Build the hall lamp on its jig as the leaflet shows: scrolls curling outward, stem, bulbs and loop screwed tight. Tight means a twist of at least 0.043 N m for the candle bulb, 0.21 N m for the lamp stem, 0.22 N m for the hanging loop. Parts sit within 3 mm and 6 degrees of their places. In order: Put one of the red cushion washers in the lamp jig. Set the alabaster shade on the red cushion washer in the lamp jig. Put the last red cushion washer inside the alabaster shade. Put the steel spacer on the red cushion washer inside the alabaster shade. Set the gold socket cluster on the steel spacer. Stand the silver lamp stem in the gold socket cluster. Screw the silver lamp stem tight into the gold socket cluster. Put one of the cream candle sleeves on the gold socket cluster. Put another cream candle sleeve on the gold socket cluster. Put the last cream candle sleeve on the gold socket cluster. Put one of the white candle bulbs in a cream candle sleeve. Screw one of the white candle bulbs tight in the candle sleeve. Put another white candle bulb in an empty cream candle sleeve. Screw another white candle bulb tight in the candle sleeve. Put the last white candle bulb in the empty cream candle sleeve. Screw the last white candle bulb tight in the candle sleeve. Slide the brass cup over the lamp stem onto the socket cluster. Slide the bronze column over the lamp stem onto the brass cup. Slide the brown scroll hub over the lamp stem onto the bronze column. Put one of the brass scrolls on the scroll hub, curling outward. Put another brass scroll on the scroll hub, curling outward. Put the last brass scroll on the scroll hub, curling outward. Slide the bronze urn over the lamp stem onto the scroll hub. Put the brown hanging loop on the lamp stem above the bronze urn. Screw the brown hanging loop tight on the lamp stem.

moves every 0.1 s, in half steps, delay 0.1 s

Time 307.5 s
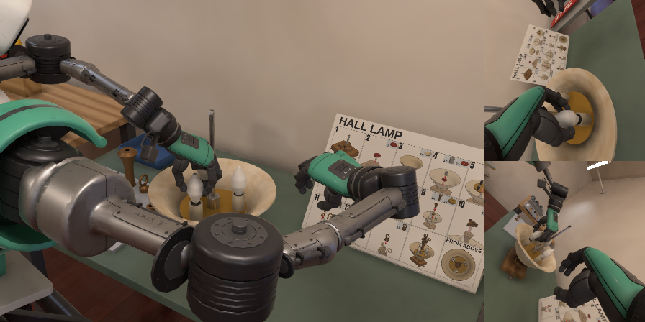C528 R535626453490581557438450560028t515525624i524568625m506569625r490540566l479539560e499588356 L477644489493597525400493501030t515476625i524431626m506432625r490460566l478461559e392589535

L501500502491598533500t500489497i499510498m500504498r500500497l501500497
L500502500494602528500t500488497i499511498m500506498
L497500500502606519500r500500497
L494500499509608514500m500504499r500500497l501499498e538502477
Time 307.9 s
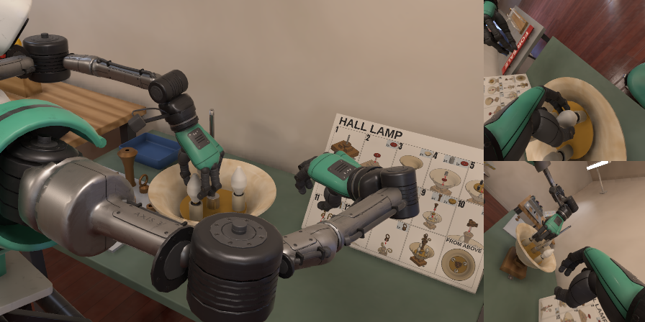C528 R534626453490581557438450560028t515525624i524568625m506569625r490540566l479539560e499588356 L477644489490596527430474567029t515476624i524431626m506432624r490460564l479461557e393589535

L493500501510608510500t501487497l501499498
L493500501509608505500r500500497l500499498
L493500503507608505500
L494500505505608506500t500487497m500503500r500499497l500500498e534494472
